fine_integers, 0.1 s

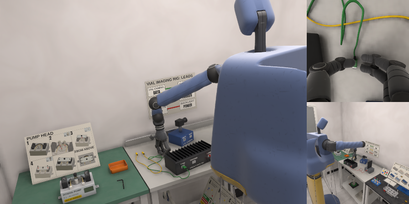R 802 -46 13, -15 2 -99, 98 -13 -15, 12, tips 0 -18 158, 15 16 160, -15 17 160. Base. Camera -505 833 860, 81 -52 -29, -56 -82 -11
80159,-4613,1314,-22695,-19941,1501,1225,0,-1826,15846,1517,1644,16020,-1517,1654,16004,0,0,0

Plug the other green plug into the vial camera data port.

80121,-4557,690,-22709,-19962,1465,1230,0,-1904,15884,1517,1634,16027,-1517,1730,15989,-1,1,6
